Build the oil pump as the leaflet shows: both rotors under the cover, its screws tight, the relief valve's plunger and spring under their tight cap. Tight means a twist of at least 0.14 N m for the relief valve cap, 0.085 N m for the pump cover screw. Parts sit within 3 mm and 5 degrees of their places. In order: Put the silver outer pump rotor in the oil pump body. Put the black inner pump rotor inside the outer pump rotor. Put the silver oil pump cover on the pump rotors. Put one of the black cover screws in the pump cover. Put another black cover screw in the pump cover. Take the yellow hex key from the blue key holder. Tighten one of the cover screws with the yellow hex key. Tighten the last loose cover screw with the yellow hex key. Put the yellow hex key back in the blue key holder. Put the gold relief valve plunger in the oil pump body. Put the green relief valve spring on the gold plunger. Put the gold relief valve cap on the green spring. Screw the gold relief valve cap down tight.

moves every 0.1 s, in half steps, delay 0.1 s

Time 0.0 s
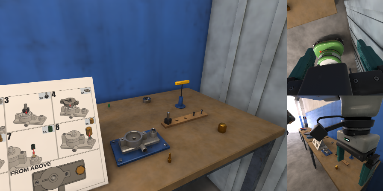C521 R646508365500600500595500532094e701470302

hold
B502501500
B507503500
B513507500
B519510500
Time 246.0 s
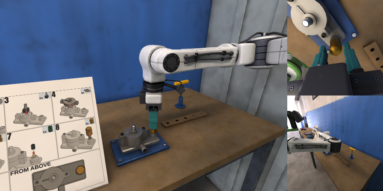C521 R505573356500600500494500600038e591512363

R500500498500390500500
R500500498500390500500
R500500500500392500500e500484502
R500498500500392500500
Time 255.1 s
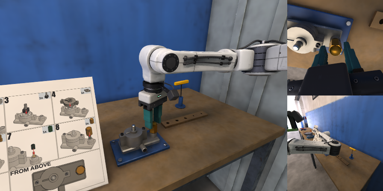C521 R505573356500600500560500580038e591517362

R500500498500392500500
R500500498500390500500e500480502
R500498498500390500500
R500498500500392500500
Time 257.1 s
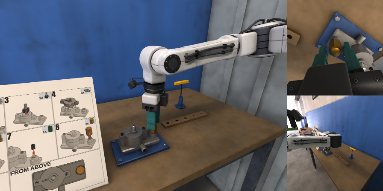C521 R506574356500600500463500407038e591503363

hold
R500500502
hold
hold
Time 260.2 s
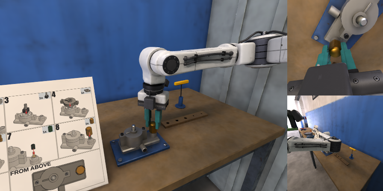C521 R505574356500600499411500546026e591512363

R500500502500594500500
R502500502500594498500
R502500502500594498500
R502500500500596498500e500516498
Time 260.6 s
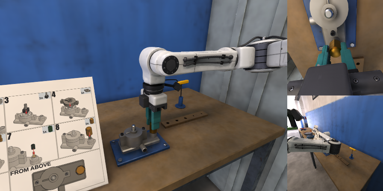C521 R505574356500600500461500592026e591515362

R502500500500596500500
R502500500500594500500
R502500500500594500500e499520494
R502500500500594500500
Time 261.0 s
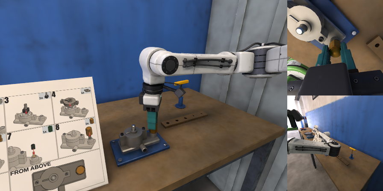C521 R505574356500600500530500595026e591520361

R502500500500594500500
R502500500498594500500e499522494
R502500500498594500500e498512498
R502498500500594500500e502490504
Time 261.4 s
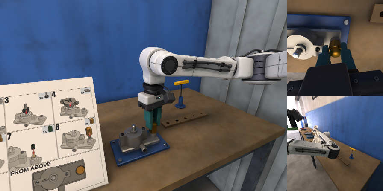C521 R505574356500600500584500554026e591525359

R502498498500594500500e502492502
R502498498500596500500
R500498498500596500500e498512496
R500498498500594500500e502488504
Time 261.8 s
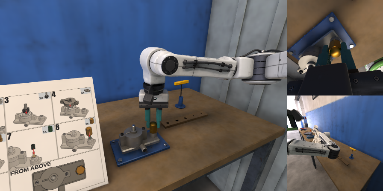C521 R506574356500600500599500487026e591525359

R500498498498590500500e502490504
R500498498498576500500
R500498498500554500500
R500498500500530500500
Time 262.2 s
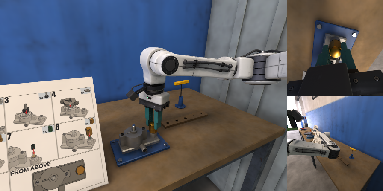C521 R506574356500600500571500430026e591525359

hold
hold
hold
R498498500500500500515
R498498500500500500512
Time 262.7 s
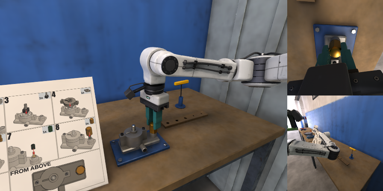C521 R506574356500600500562500421026e591526359

hold
hold
hold
hold
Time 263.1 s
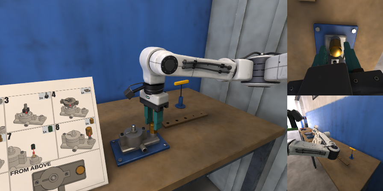C521 R506574356500600500562500421038e591526359

R502498498
R502492498
R500490500500488500500
R500494502500466500500e502482504
R500498500500438500500
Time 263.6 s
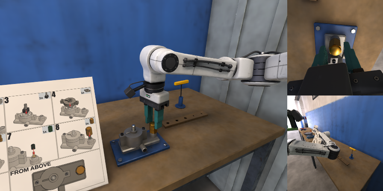C521 R506573356500600500567500426038e591526359

R500500500500412500500
R500500500500398500500e501474508
R498500500500392500500
R500498500500390500500e501472506
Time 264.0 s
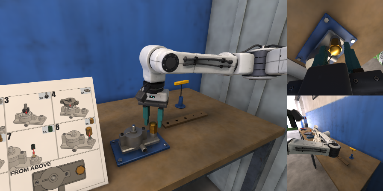C521 R506573356500600500598500481038e591521360

R498500500500390500500
R500500500500392500500
R498500498498392500500e499478506
R500498498500390500500
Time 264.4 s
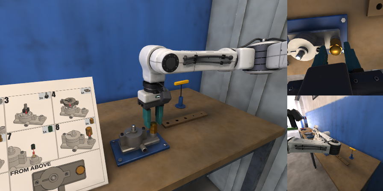C521 R505573356500600500581500558038e591516361

R498498500500390500500e500476504
R500498500500392500500
R500500500500392500500
R500502498500390500500e500480504
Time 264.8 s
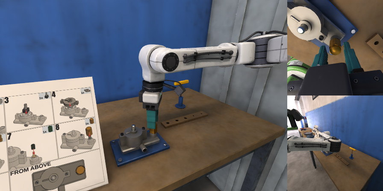C521 R505573356500600500515500599038e591511362

R500498498500390500500
R500498500500392500500
R500500500500392500500e500482502
R500500500500390500500
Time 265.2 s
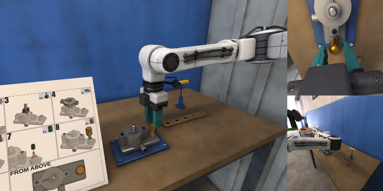C521 R505573356500600500439500579038e591508363

R502500498500390500500
R502500500500392500500e500482502
R502498500500392502500
R500498500500390500500
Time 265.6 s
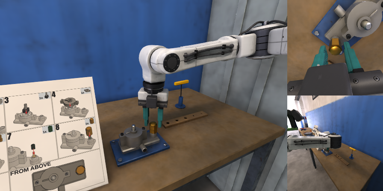C521 R505573356500600500401500511038e590504363

R500500500500390500500e500484500
R500500500500392500500
R502500500500392500500
R502502500500402500500
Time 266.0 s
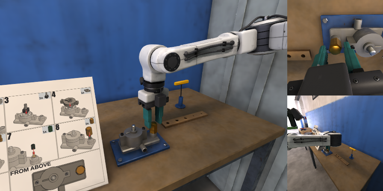C521 R505573356500600500423500436038e590500364

R500498500500424500500e500488502
R500502500500452500500
R500504500500478500500
R500504500
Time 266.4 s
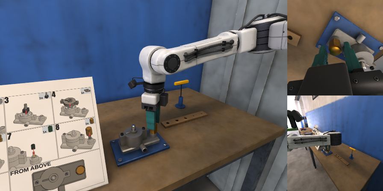C521 R506573356500600500463500407038e590499364

R500508500
hold
hold
R500500500
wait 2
R500500500500500500462
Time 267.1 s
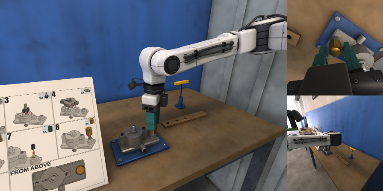C521 R506574356500600500463500407038e590500364

hold
hold
hold
hold
hold
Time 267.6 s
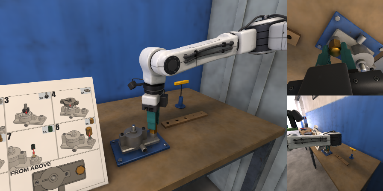C521 R506574356500600500463500407026e590500364

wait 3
R500500500500504500500
R500500500500516500500
R500500500500532500500
R500500500500552500500
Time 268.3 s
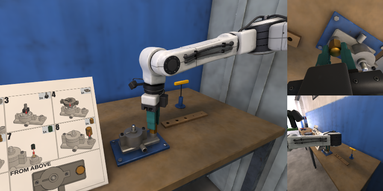C521 R506574356500600500456500410026e590500364

R500500500500568500500e500504500
R500500500500576500500
R500500500500576500500
R500500500500576500500
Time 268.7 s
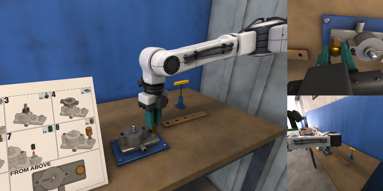C521 R505574356500600500418500442026e590502364

R500500500500578500500e502510498
R500500500500578500500
R500500500500576500500
R500500500500576500500e502508500
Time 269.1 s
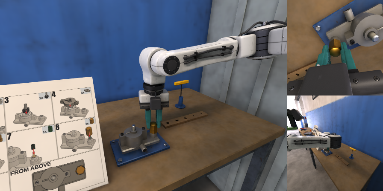C521 R505574356500600500400500496026e590504363

R500500500500576500500
R500500500500576500500
R500500500500576500500
R500500500500578500500e500510498
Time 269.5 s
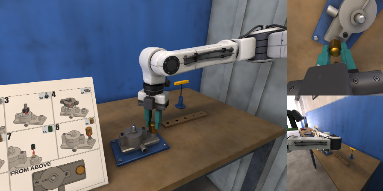C521 R505574356500600500413500549026e591507363

R500500500500576500500
R500500500500560500500
R500498500500544500500
R500498500500524500500
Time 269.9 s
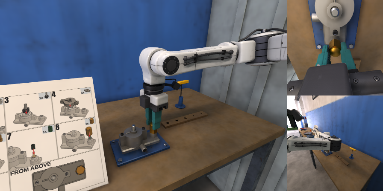C521 R505574356500600500447500585026e591509363

hold
hold
R500500500500512500500
R500500500500524500500
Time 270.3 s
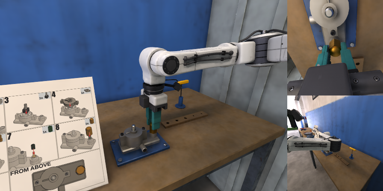C521 R505574356500600500453500589026e591510363

R500500500500528500500e500498500
R500500500500526500500
R500500500500516500500
hold
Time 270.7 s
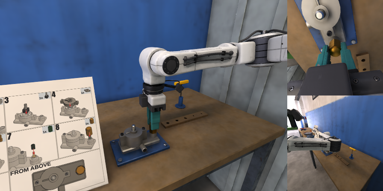C521 R505574356500600500471500596026e591510363

R500500500500502500500
hold
R500500500500502500500
R500500500500510500500
R500500500500518500500
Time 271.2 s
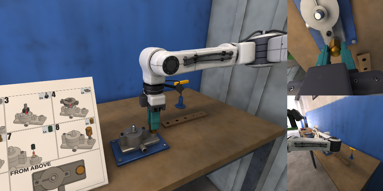C521 R505574356500600500473500596026e591510363

R500500500500514500500
hold
hold
R500500500500512500500
